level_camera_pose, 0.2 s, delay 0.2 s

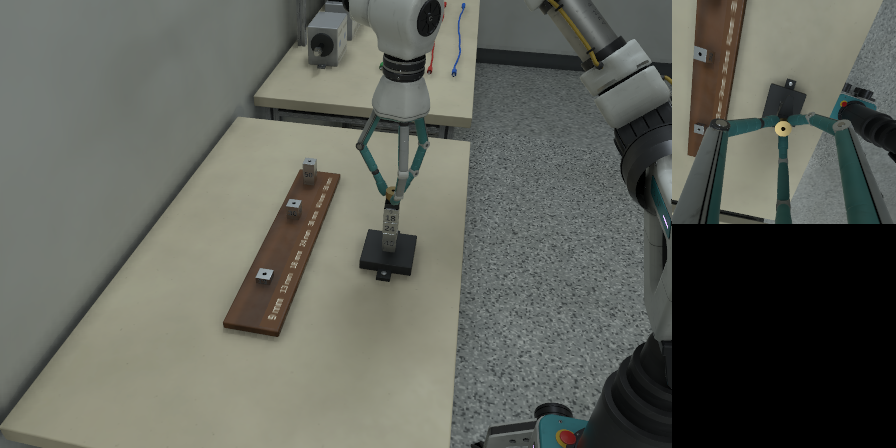R 96 531 769, 0 100 0, 90 0 -43, 17, tips 0 -14 198, 12 6 198, -16 8 199. Base. Camera 667, 0 61 79, 100 0 0
R524633442500600500590500457017t500500500i500500500m500500500 B500500500

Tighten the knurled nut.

R524632441500600500505500400002t500518494i474493490m524485489
